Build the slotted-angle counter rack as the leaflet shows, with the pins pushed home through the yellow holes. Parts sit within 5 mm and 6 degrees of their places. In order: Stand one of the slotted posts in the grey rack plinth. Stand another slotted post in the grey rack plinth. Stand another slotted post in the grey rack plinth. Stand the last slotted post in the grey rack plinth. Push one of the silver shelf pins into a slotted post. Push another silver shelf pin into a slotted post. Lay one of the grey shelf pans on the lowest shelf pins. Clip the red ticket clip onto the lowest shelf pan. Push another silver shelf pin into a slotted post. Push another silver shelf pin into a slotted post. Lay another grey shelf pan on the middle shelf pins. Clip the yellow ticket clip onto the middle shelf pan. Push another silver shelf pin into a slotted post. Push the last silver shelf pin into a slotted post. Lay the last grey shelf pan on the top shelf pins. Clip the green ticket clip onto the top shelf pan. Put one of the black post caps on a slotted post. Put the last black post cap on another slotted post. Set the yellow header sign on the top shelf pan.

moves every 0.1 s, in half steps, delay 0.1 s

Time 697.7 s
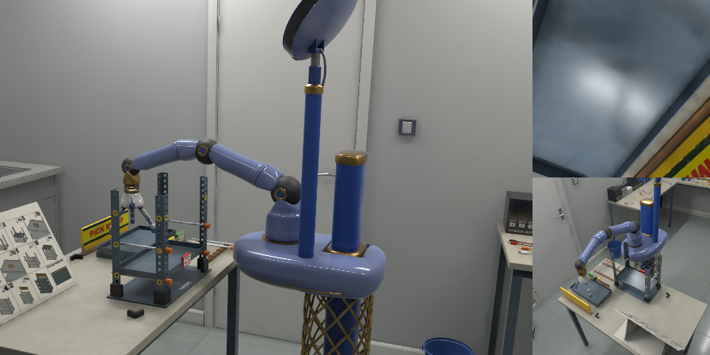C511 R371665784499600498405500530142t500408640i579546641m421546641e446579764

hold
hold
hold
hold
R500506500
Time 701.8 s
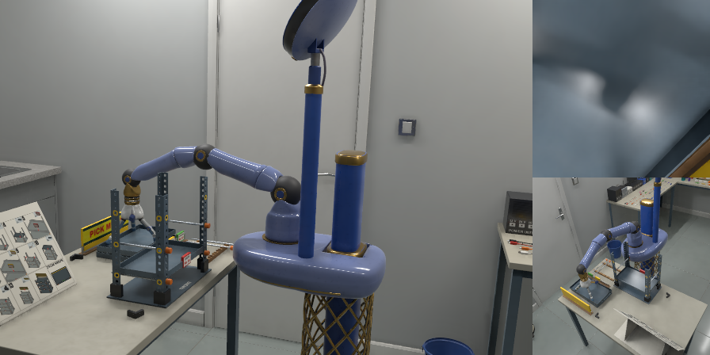C511 R371675784499600498405499530142t500398632i595550632m405550632e445583765

R501484501t500474474i508514480
R501488501i507515480m492516483
R500492500t500473473i507515480m493516482
R501494499i506515481m493516482
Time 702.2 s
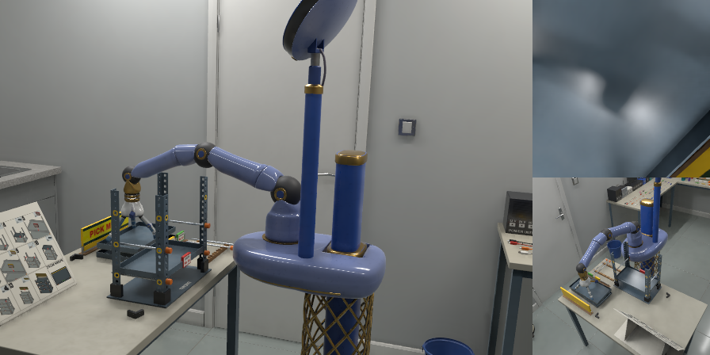C511 R371672784499600498405499530142t500399632i595551632m404551631e445582764

Rt500472472i506516480m493516481
Ri506516480m494516480
Rt500471471i506516480m495516480
R500494500i506516480m496516481
R501478501t500471470i505517480m496517481
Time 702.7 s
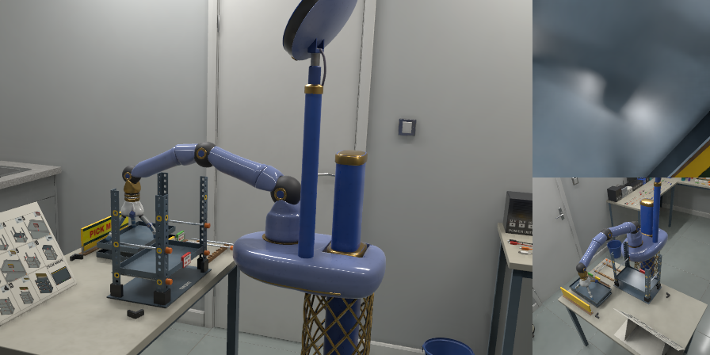C511 R371672784499600498405499530142t500399632i595551631m404551631e445582764

R504456501t500470469i505517480m496517481
R509430503i505517481m496517481
R511412505t500469468i504518481m496518481
R515408511t500468468i504518481m496518481
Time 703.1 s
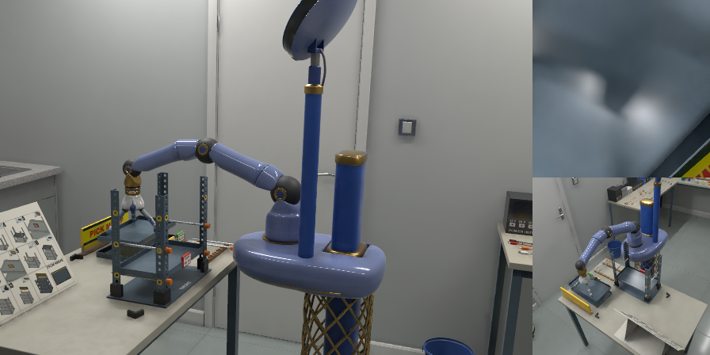C511 R372661784498600498405499530142t500400632i596551631m404552631e448574764

R520408513i504518481m497518481
R529412516t500467467i503518481m497518481e530456509
R536414520t500467466i503519481m497518481e534456513
R538414524i503519480m497518480e534456507
